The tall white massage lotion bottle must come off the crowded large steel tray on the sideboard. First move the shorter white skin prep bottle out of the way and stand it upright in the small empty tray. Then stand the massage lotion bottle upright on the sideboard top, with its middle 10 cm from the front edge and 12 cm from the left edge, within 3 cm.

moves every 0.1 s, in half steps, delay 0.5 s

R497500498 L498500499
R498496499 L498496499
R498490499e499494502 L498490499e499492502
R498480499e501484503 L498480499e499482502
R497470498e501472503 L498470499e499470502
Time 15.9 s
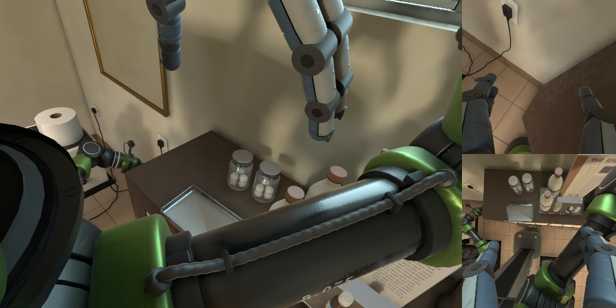C539 R500519297519594528583500445126t500425646i512574647m488574647e556533289 L425677435532575558595479475126t500575645i512426647m488426647e385639320

R497462498e501462503 L498462499e499460502
R497452498e499454502 L498452499e499452502
R497442498e498446503 L498442499e499448502
R497436498e498440503 L498436499e499448502
R498438499e498442503 L498438499e499448502
R498444499e498448503 L498444499e499448502
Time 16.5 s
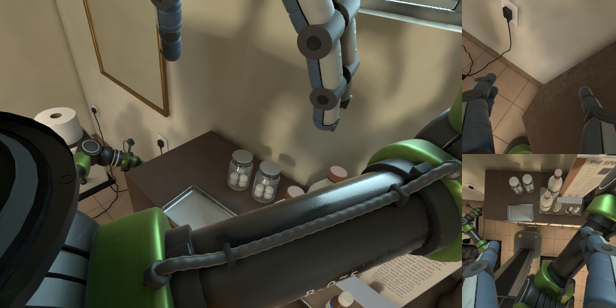C539 R500516297519594528583500445126t500425646i512574647m488574647e556530289 L425675435532575558595479475126t500575645i512426647m488426647e385636320

R498448499e501450503 L498448499e499448502
R497448498e501450503 L498448499e499448502
R497448498e499450502 L498448499e499448502
R497446498e499448502 L498446499e501448503
R497448498e499450504 L497448501e501448503
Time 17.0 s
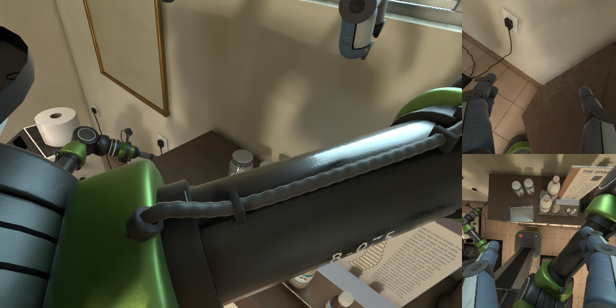C539 R500504297519594528583500445126t500425646i512574647m488574647e556518288 L425662434532575558595479475126t500575645i512426647m488426647e385625320

R497446498e499450504 L497446501e501448503
R498448499e499452504 L498448499e499448502
R498446499e501450503 L498446499e500448500
R498446499e499448502 L498446499e500448500
R497448498e499450502 L498448499e499448502
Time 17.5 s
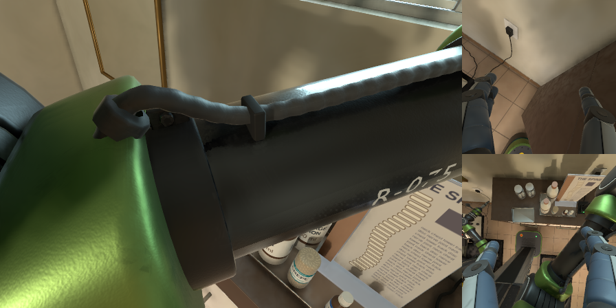C539 R500492297519594528583500445126t500425646i512574647m488574647e556506288 L425651434532575558595479475126t500575645i512426647m488426647e385614320

R497448498e498450503 L498448499e499448502
R497446498e498450503 L498446499e499448502
R497448498e499450504 L498448499e499448502
R497448498e499452504 L498450499e499448502
R497448498e501450503 L498448499e499448502
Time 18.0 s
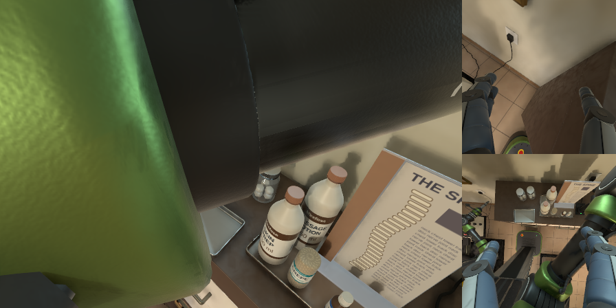C539 R500481297519594528583500445126t500425646i512574647m488574647e556495288 L425639435532575558595479475126t500575645i512426647m488426647e385602320

R497448498e501450503 L498448499e499448502
R497448498e501450503 L498446499e499448502
R497446498e499450504 L498446499e499448502
R498446499e499450504 L498446499e499448502
R498448499e499450504 L498448499e499448502
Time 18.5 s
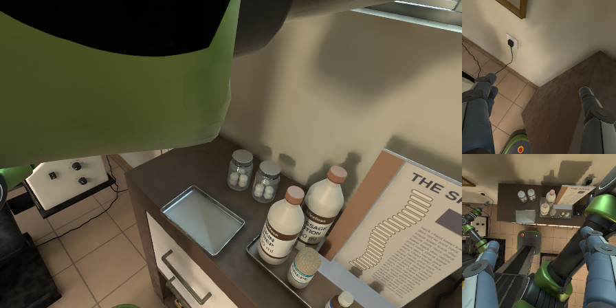C539 R500469297519594528583500445126t500425646i512574647m488574647e556483288 L425628435532575558595479475126t500575645i512426647m488426647e385591320

R497450498e499454504 L498450499e499448502
R497456498e501456503 L498456499e499448502
R497462498e501464503 L498464499e499452502
R497474498 L498474499e499466502
R497484498 L498484499e501482503
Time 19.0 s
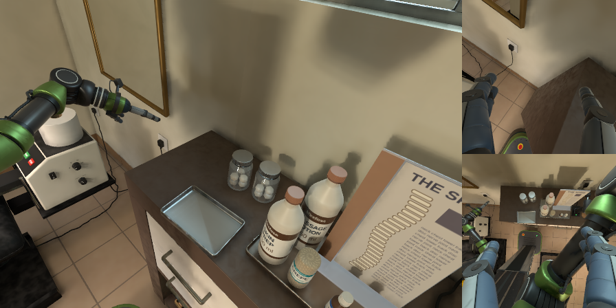C539 R500458297519594528583500445126t500425646i512574647m488574647e556471288 L425616435532575558595479475126t500575645i512426647m488426647e385579320

hold
hold
hold
L511492483500506500500t500495500i500505500m500505500
L528488465502512501500t500488500i500512500m500512500
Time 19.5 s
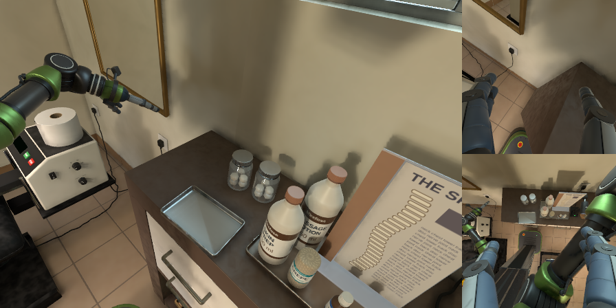C539 R500449297519594528583500445126t500425646i512574647m488574647e556462288 L425607435532575558595479475126t500575645i512426647m488426647e385568320

L551482440503522502500t500488500i500512500m500512500
L568476423504528505500t500496500i500501500m500501500
L581472410504534505500t500491501i500507501m500507501
L585472403502536504500t500498500i500502500m500502500
L587472401502536504500t500488501i500511501m500511501
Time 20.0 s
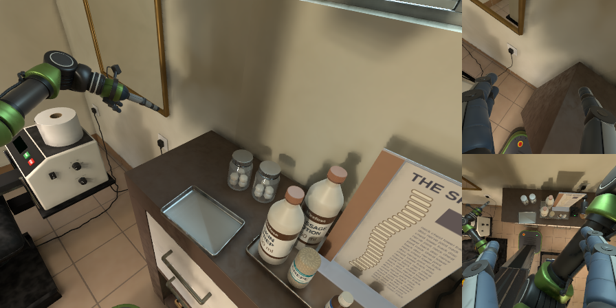C539 R500448297519594528583500445126t500425646i512574647m488574647e556462288 L426606433533575558594479473126t500573646i512429647m488429647e385568320

L587472401502536504500t500501499i500500499m500500499
L588472402502538504500t500495500i500503500m500503500
L588472402502538504500t500505499i500497499m500497499
L588470402503538502500
L588470402503538502500
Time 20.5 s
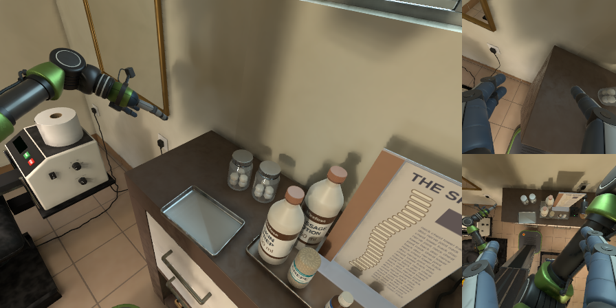C539 R500448297519594528583500445126t500425646i512574647m488574647e556462288 L443601415542575551587484453103t500560646i512440647m488440647e381566313

L588470402502538504500
L590470404502538504500
L590470404502538504500
L588472402502538504500
L588470402502538504500
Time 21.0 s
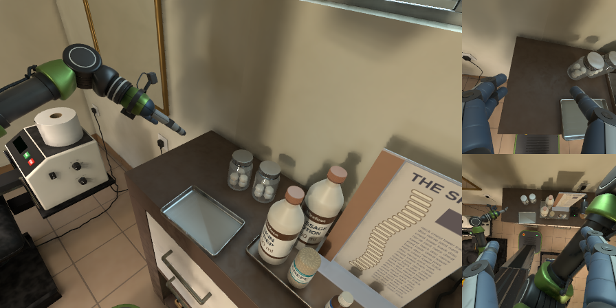C539 R500448297519594528583500445126t500425646i512574647m488574647e556462289 L463595394552576540571489430102t500560646i512441647m488441647e372565313

L588470402502538504500
L591470402502538504500
L591470402502538504500
L591470402504536505500
L590470404504536505500
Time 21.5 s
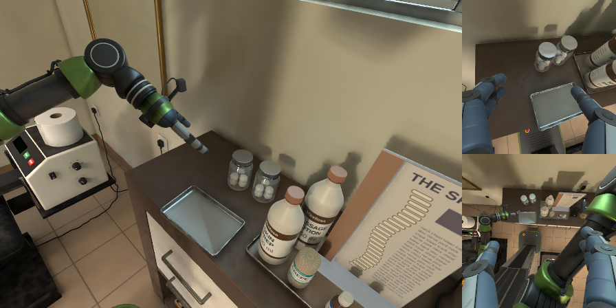C539 R500448297519594528583500445126t500425646i512574647m488574647e556462288 L483589372558577527549493413103t500561646i512440647m488440647e372567323

L590470404501538506500
L586470406501538506500
L577472416502532504500
L562478431502526504500
L539486456502516501500
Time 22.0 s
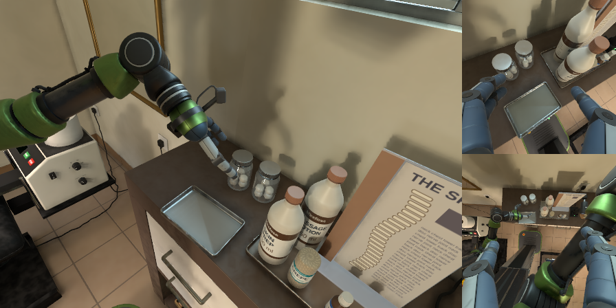C539 R500448297519594528583500445126t500425646i512574647m488574647e556461288 L503583350560579513524498403104t500561646i512440647m488440647e386569333

L517492478500510500500
L502496494498504499500
L496496499
hold
hold
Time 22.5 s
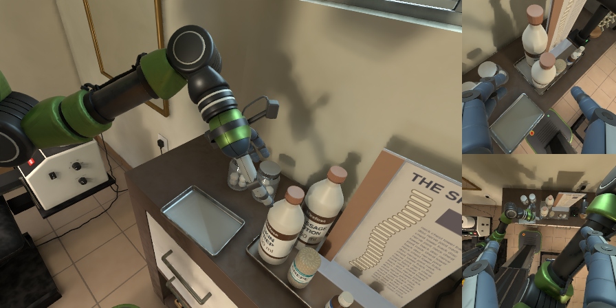C539 R501448297519594528583500445126t500425646i512574647m488574647e556461288 L520578332559581500500500400104t500561646i512440647m488440647e407566337

hold
hold
hold
L496498499
L493496500
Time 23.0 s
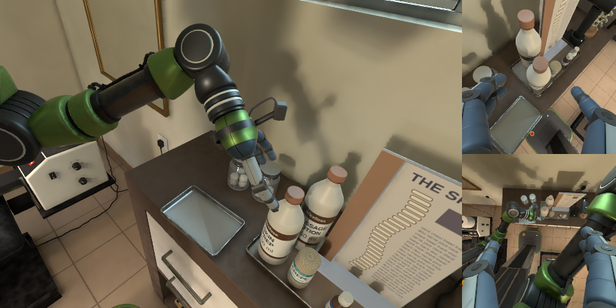C539 R500448297519594528583500445126t500425646i512574647m488574647e556461289 L522577330559581498497500400104t500561646i512440647m488440647e410565337

hold
hold
hold
hold
L506516499
L514534497
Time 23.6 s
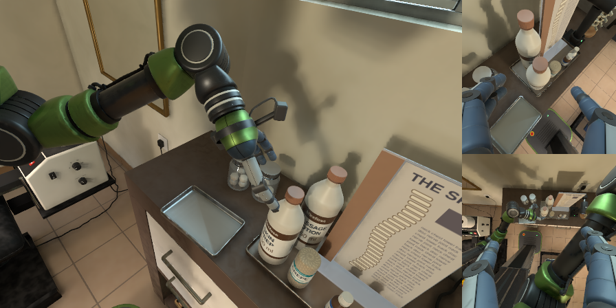C539 R500448297519594528583500445126t500425646i512574647m488574647e556461288 L522577330559581498497500400104t500561646i512440647m488440647e410565337

L526560498
L534578499
L540592498
L543594497
L537584498
